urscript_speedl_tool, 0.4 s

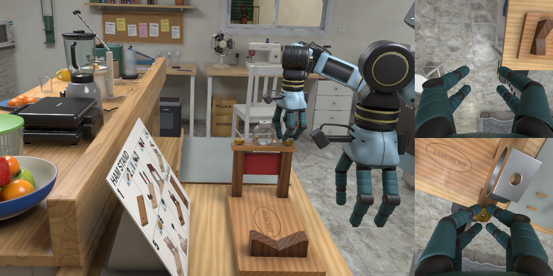R 243 348 1081, 0 100 0, -39 0 92, 6, tips 19 -11 131, 19 11 131, -19 11 131, -19 -11 131. L 248 292 549, 0 100 0, -2 0 100, 46, tips 19 31 131, 19 -31 131, -19 -31 131, -19 31 131. Base. Camera 573, 1 32 95, 100 -3 0

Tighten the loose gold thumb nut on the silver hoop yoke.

speedl(in_tool([-0.001, -0.001, 0.002, 0.00, 0.00, 0.00]), a=5) # right
rq_move(255) # right
set_thumb([0.000, 0.051, -0.026]) # right
set_index([0.000, -0.075, -0.044]) # right
set_middle([0.000, -0.074, -0.044]) # right
set_ring([0.000, 0.074, -0.044]) # right
speedl(in_tool([0.000, 0.000, 0.000, 0.00, 0.00, 0.00]), a=5) # left
rq_move(151) # left
set_thumb([0.000, 0.000, 0.000]) # left
set_index([0.000, 0.000, 0.000]) # left
set_middle([0.000, 0.000, 0.000]) # left
set_ring([0.000, 0.000, 0.000]) # left
set_base([0.000, 0.000, 0.000])
